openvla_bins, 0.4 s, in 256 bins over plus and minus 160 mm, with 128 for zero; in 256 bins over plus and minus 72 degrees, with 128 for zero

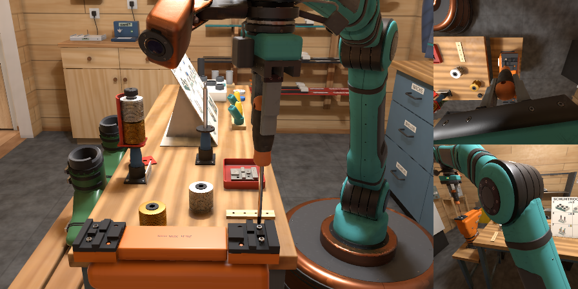R 65 -33 543, -2 93 37, 21 37 -91, 31. Camera 1292, 1 -93 -37

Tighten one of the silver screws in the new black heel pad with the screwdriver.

129 129 128 129 50 97 50
